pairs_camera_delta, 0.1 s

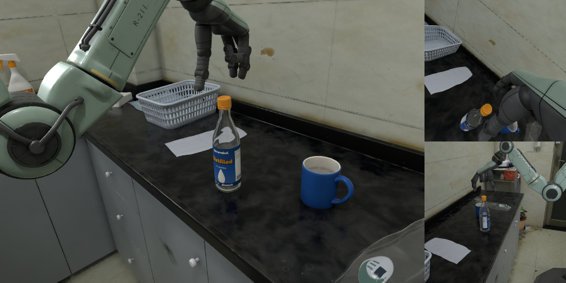R 16 -140 632, 4 89 45, 68 -36 64, 105, tips 20 -6 149, 30 116 150, 8 120 150, -14 48 80. Camera 437, -6 -90 -44

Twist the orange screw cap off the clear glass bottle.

position x=+0 y=+1 z=+1 rotation rx=+0.5 ry=+14.0 rz=+6.6 grip=-16 thumb thumb_x=+0 thumb_y=+7 thumb_z=+0 index index_x=+0 index_y=-10 index_z=+0 middle middle_x=+0 middle_y=-10 middle_z=+0 ring ring_x=+0 ring_y=+0 ring_z=+0
